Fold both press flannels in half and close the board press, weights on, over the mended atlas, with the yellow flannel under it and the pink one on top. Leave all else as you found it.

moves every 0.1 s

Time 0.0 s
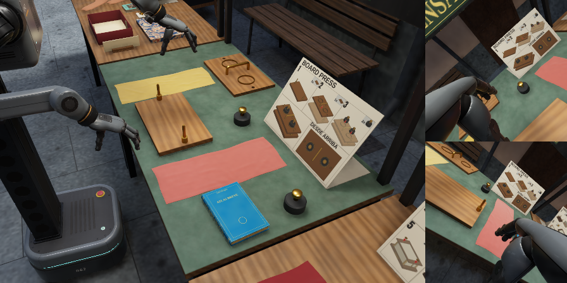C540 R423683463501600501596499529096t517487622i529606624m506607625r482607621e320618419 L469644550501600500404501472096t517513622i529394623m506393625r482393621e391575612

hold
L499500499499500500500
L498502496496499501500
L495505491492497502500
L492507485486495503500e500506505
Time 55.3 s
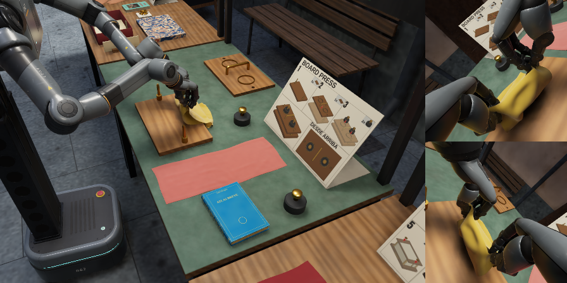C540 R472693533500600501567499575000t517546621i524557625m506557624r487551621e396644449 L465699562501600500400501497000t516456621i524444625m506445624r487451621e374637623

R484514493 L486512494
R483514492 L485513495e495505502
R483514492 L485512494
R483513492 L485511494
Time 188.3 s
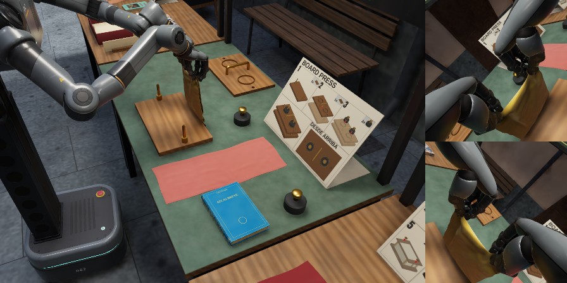C540 R483666541501600502572498570000t517543622i524555625m506554624r487548620e406640460 L472666567500600500400500493000t516455621i524444625m506445624r487451621e378631623

hold
R500500500
hold
hold
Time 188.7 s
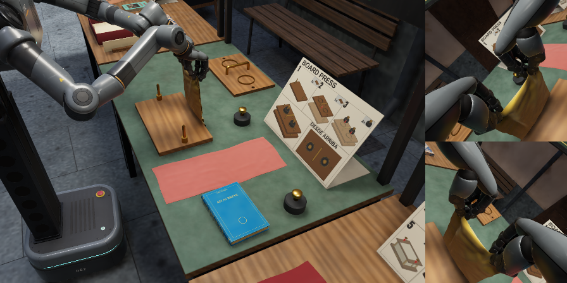C540 R483666541501600502572498570000t517543622i524555625m506554624r487548620e406640460 L472666567501600500400501493000t516455621i524444625m506445624r487451621e378631622

hold
hold
hold
hold
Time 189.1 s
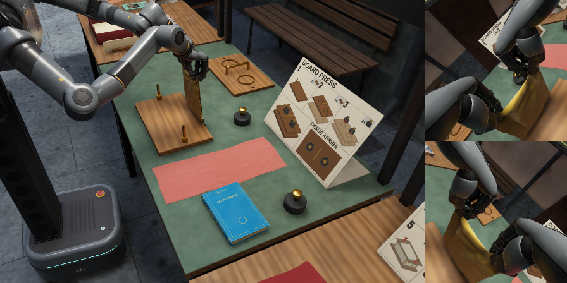C540 R483666541501600502572498570000t517543622i524555625m506554624r487548620e406640460 L472666567501600500400501493000t516455621i524444625m506445624r487451621e378631623

hold
R499500500 L498500499
R498500499 L497500499
R495500498 L496500498
R493499497 L494499498
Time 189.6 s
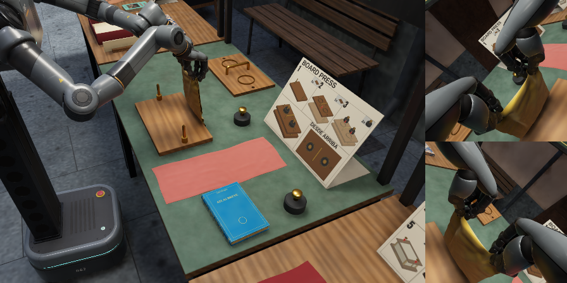C540 R482666540501600502572498570000t517543622i524555625m506554624r487548620e405641459 L471666566501600500400501493000t516455621i524444625m506445624r487451621e377632623

R491500495 L491499497
R490500495 L489499496
R488500494 L488500494e497500504
R487500494 L487500494
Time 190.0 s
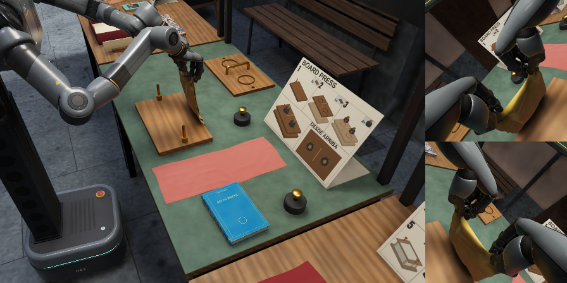C540 R478666538501600502572498570000t517543622i524555625m506554624r487548620e403642456 L467666564501600500400501493000t516455621i524444625m506445624r487451621e376633624

R487500494 L487500494
R487500494 L487500494
R487499494 L487499494
R487499494 L487499495
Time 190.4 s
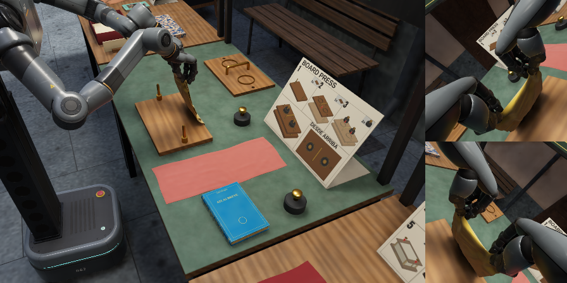C540 R472666536501600502572498570000t517543622i524555625m506554624r487548620e399643452 L461666562501600500400501493000t516455621i524444625m506445624r487451621e374634625

R488499495 L488500495
R489500496 L489500495
R491500496 L491500496
R493501496 L493500496
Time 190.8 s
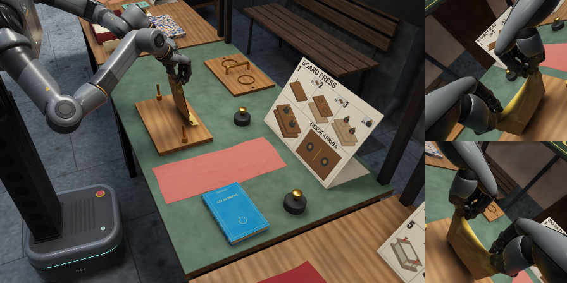C540 R467666534501600502572498570000t517543622i524555625m506554624r487548620e396643449 L456666560501600500400501493000t516455621i524444625m506445624r487451621e372636625

R495500498 L496500498
R497500499 L497500499
hold
hold
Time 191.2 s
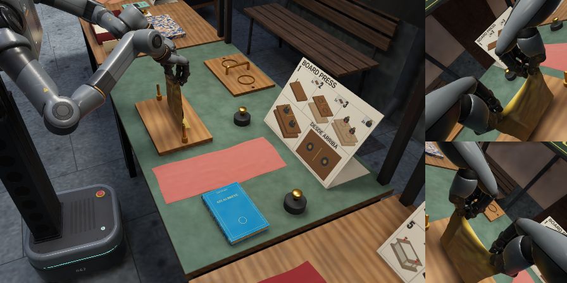C540 R466666533501600502572498570000t517543622i524555625m506554624r487548620e395644448 L455666559501600500400501493000t516455621i524444625m506445624r487451621e372636626

hold
hold
hold
hold
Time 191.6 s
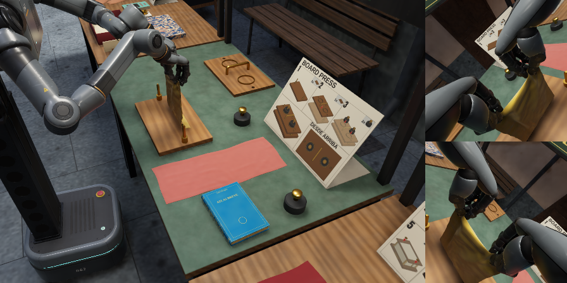C540 R466666533501600502572498570000t517543622i524555625m506554624r487548620e395644448 L455666559501600500400501493000t516455621i524444625m506445624r487451621e372636626

hold
hold
hold
hold
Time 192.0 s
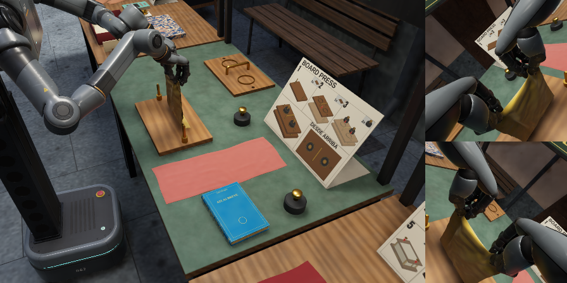C540 R466666533501600502572498570000t517543622i524555625m506554624r487548620e395644448 L455666559501600500400501493000t516455621i524444625m506445624r487451621e372636626

hold
hold
hold
R501500500 L501500500
R502500501 L502500501
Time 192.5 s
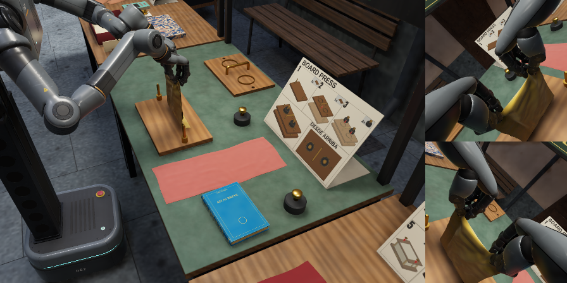C540 R466666533501600502572498570000t517543622i524555625m506554624r487548620e395644448 L455666559501600500400501493000t516455621i524444625m506445624r487451621e372636625

R503499502 L503499502
R505499502 L504499503
R506500503 L506499503
R506500503 L507500503
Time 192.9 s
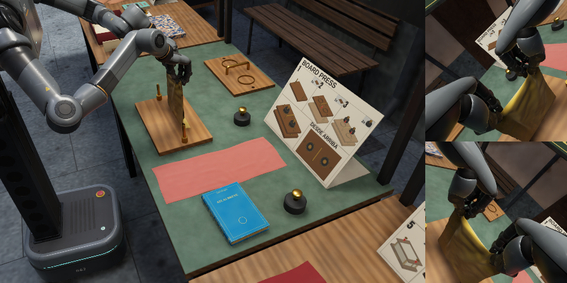C540 R468666534501600502572498570000t517543622i524555625m506554624r487548620e397643450 L457666560500600500400500493000t516455621i524444625m506445624r487451621e373635625

R507499503 L507500503
R507499503 L507500503
R506500503 L507500503
R506500503 L506499503
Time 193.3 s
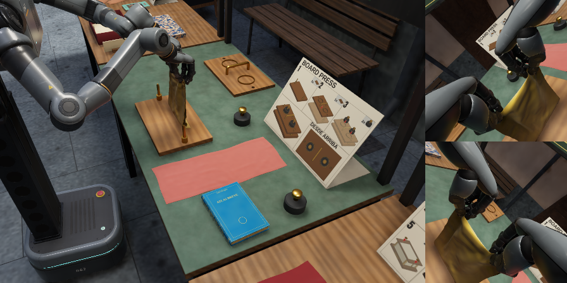C540 R471666535501600502572498570000t517543622i524555625m506554624r487548620e399643452 L460666561500600500400501493000t516455621i524444625m506445624r487451621e374635625

R506499502 L505499502
R505499502 L504500502
R504499502 L504500502
hold
